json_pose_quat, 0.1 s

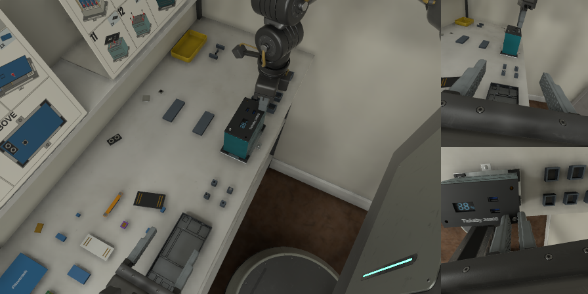R 414 -280 967, 0 0 -100, 28 -96 0, 12. L 381 135 983, 12 -98 -14, -99 -12 0, 84. Base. Camera 239 205 1585, 27 -43 -86, -83 -56 2
{"right": {"position": [0.414, -0.280, 0.967], "rotation": [0.002, 0.990, 0.143, 0.002], "gripper": 0.012}, "left": {"position": [0.381, 0.135, 0.983], "rotation": [0.438, 0.564, -0.500, 0.490], "gripper": 0.084}, "base": [0.000, 0.000, 0.000]}

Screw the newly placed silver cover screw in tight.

{"right": {"gripper": 0.009}, "left": {"position": [0.382, 0.135, 0.983]}}
